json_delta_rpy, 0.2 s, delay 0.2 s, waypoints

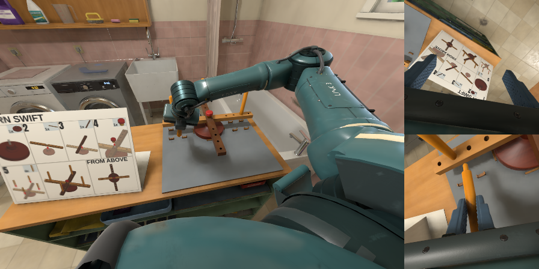R 503 -166 152, 51 -5 -86, -44 -88 -21, 16. L 354 220 491, 0 0 -100, 0 100 0, 110. Base. Head -29 43. Camera 101 -41 494, 63 -36 -69, -49 -87 0

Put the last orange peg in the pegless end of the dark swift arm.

{"right": {"position": {"x": -20.3, "y": -28.5, "z": 17.6}, "rotation": {"roll": 13.4, "pitch": 10.7, "yaw": -2.9}, "grip": 0.07}, "left": {"position": {"x": 0.1, "y": 0.2, "z": -0.8}}, "base": {"forward": -0.2, "left": 0.0, "turn_left": 0.0}}
